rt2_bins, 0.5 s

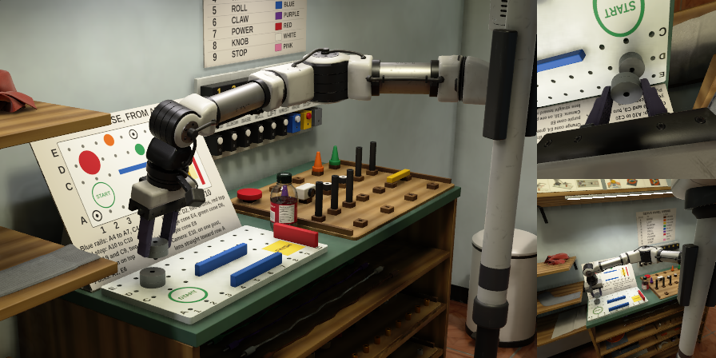R 422 646 82, 21 10 -97, -43 90 0, 43. Base. Camera -830 1109 568, 85 -46 -27, -48 -88 1

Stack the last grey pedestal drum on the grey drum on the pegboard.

0 122 134 119 128 128 128 178 128 128 128
